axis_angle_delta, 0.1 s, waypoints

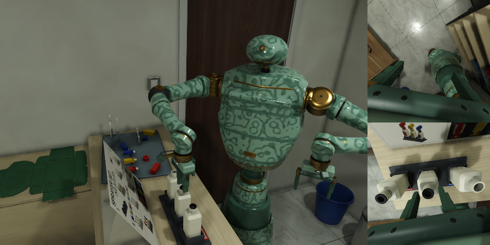R 512 -175 1025, 0 0 -100, -63 -78 0, 43. L 269 282 991, 0 0 -100, 0 -100 0, 110. Base. Camera 1286 196 1694, -82 -39 -42, -44 90 1

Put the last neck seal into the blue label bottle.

right position: 0.0 0.0 0.0; rotation: 0.61 0.15 0.78 0.5
left position: 0.0 0.0 0.1
base: 0.0 0.0 0.0
